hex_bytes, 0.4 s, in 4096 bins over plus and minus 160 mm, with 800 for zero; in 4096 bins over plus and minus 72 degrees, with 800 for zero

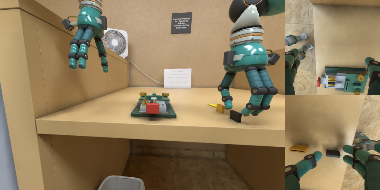R 243 69 284, 0 100 -3, 9 -3 -100, 42, tips 0 -30 145, 12 28 146, -12 29 146. L -143 -37 351, 0 100 0, 12 0 99, 126, tips 0 75 145, 12 -74 147, -12 -74 147. Head -18 8. Camera 964, 0 14 99, 100 0 0

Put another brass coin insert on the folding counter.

63F78A6E18037FA87CACC800800800800800800800800800800800800800800800000800800800800800800800800800800800
